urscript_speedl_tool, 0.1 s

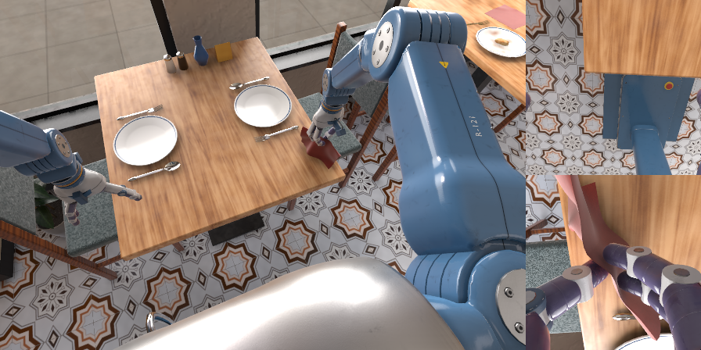R 195 727 556, 0 100 -1, -92 -1 -40, 0, tips 0 -12 144, 12 1 146, -12 10 144. L -383 640 279, 0 100 0, 93 0 37, 126, tips 0 75 145, 12 -74 147, -12 -74 147. Camera 1585, 1 86 50, 100 -1 0

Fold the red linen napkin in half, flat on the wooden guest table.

speedl(in_tool([-0.008, 0.101, 0.049, 0.01, 0.02, 0.34]), a=5) # right
rq_move(255) # right
set_thumb([0.000, 0.000, 0.000]) # right
set_index([0.000, 0.000, 0.000]) # right
set_middle([0.000, 0.000, 0.000]) # right
speedl(in_tool([0.000, 0.000, 0.000, 0.00, 0.00, 0.00]), a=5) # left
rq_move(0) # left
set_thumb([0.000, 0.000, 0.000]) # left
set_index([0.000, 0.000, 0.000]) # left
set_middle([0.000, 0.000, 0.000]) # left
